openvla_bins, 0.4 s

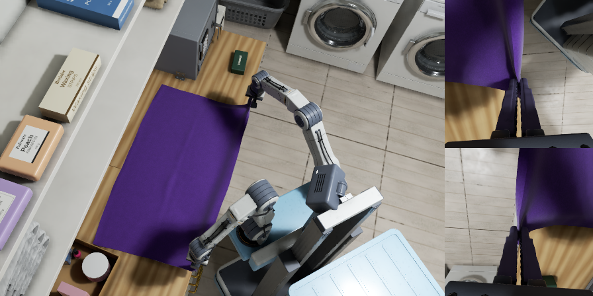R 133 -207 2284, -14 35 93, -95 -30 -3, 4. L -105 464 1899, -12 47 88, 95 30 -3, 4. Camera 2822, 8 -47 -88

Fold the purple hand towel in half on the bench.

136 101 74 148 123 122 5 138 100 74 127 130 127 0
